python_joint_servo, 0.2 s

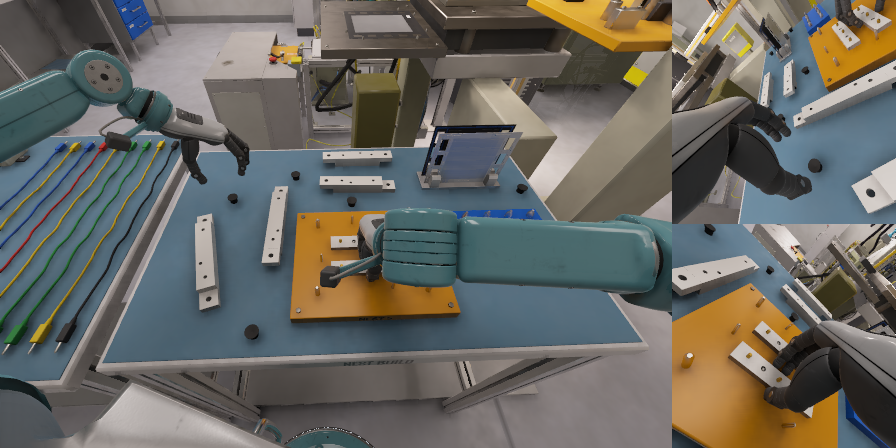R joints 89 13 -92 118 41 -87 86, 424 48 35, 0 1 -100, 94 34 0, 27, tips 15 24 124, 24 66 126, 6 67 125. L joints 65 74 -51 95 103 -63 -35, 512 378 83, 2 -3 -100, -67 74 -3, 62, tips 15 -7 124, 24 -81 125, 6 -86 125. Torso joints 254. Base. Head 18 50. Camera 163 24 444, 61 20 -76, 31 -95 0
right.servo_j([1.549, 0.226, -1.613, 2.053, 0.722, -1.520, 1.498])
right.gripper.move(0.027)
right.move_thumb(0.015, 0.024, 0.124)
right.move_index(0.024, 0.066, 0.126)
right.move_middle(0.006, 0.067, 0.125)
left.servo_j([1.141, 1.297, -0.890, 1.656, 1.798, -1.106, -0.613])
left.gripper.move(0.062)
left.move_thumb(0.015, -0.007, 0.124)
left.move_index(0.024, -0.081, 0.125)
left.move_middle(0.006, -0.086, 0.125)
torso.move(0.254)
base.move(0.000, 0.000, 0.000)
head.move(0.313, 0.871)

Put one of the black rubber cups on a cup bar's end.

right.servo_j([1.564, 0.239, -1.595, 2.067, 0.745, -1.523, 1.482])
right.gripper.move(0.036)
right.move_thumb(0.015, 0.021, 0.124)
right.move_index(0.024, 0.072, 0.126)
right.move_middle(0.006, 0.072, 0.125)
left.servo_j([1.084, 1.250, -0.897, 1.570, 1.849, -1.110, -0.809])
left.gripper.move(0.041)
left.move_thumb(0.015, -0.018, 0.124)
left.move_index(0.024, -0.069, 0.125)
left.move_middle(0.006, -0.074, 0.125)
